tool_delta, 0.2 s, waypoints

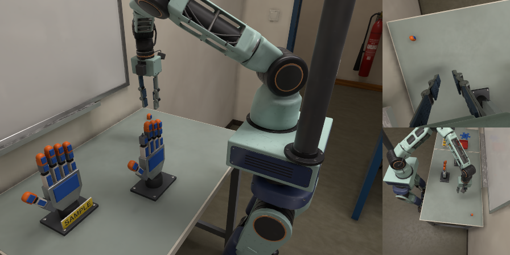R -156 466 1049, 3 100 2, 92 -2 -39, 38. Base. Camera 644, 0 48 88, 100 -1 0

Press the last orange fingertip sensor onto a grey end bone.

R545467528502501499500 B500500500
